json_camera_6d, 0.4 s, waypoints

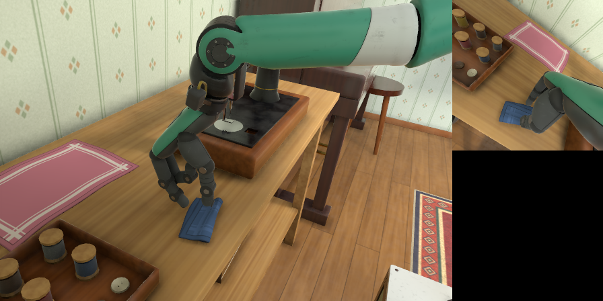R -57 82 611, 27 91 30, -87 10 48, 15, tips 21 33 154, 23 83 155, 9 54 92. Camera 424, 8 -86 -50
{"arm": {"position": [-0.057, 0.082, 0.611], "rotation": [-0.411, 0.396, -0.821, -0.870, 0.098, 0.483], "gripper": 0.015, "thumb": [0.021, 0.033, 0.154], "index": [0.023, 0.083, 0.155], "middle": [0.009, 0.054, 0.092]}}

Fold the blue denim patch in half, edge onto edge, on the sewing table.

{"arm": {"position": [-0.068, 0.032, 0.589], "rotation": [-0.402, 0.389, -0.829, -0.910, -0.074, 0.407], "gripper": 0.016, "thumb": [0.021, 0.032, 0.153], "index": [0.023, 0.083, 0.155], "middle": [0.009, 0.054, 0.093]}}
